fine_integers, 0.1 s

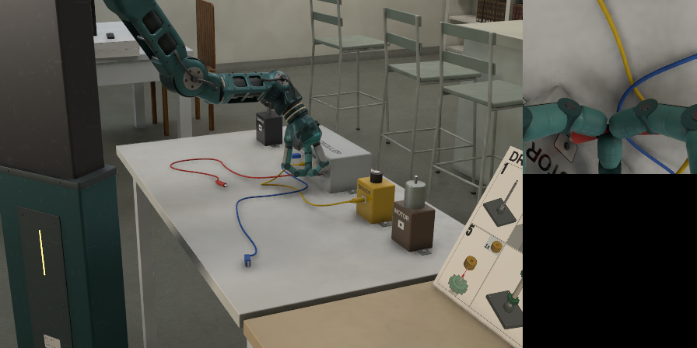R 474 -274 893, 10 -9 -99, 19 98 -7, 4, tips 0 -12 136, 8 4 135, -9 5 135. Base. Camera -1144 -1068 1538, 82 47 -34, 50 -87 0
47353,-27376,89327,2846,30193,-1204,377,0,-1176,13556,757,437,13499,-871,503,13514,0,0,0

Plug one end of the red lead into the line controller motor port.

48224,-27662,89393,2830,30037,-1203,39,0,-778,13451,438,255,13315,-418,251,13309,26,0,-5
